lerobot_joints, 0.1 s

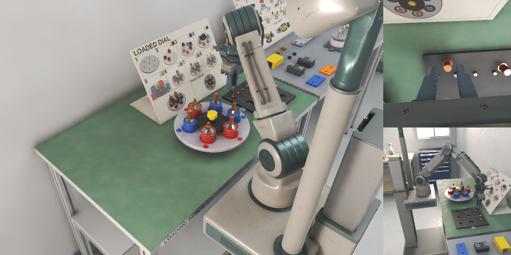R joints 21 41 -29 91 22 55 -57, 486 -360 53, -1 0 -100, 0 -100 0, 27. Torso joints 487. Base. Camera -211 710 885, 50 -58 -64, -76 -65 0
{"j1.pos": 20.7, "j2.pos": 41.0, "j3.pos": -28.6, "j4.pos": 90.8, "j5.pos": 22.3, "j6.pos": 54.6, "j7.pos": -56.6, "grip.pos": 25, "t1.pos": 487.3, "forward.pos": 0.0, "left.pos": 0.0, "turn_left.pos": 0.0}

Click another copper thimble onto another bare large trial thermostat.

{"j1.pos": 21.3, "j2.pos": 42.1, "j3.pos": -27.8, "j4.pos": 91.8, "j5.pos": 22.9, "j6.pos": 52.5, "j7.pos": -57.2, "grip.pos": 20, "t1.pos": 487.3, "forward.pos": 0.0, "left.pos": 0.0, "turn_left.pos": 0.0}
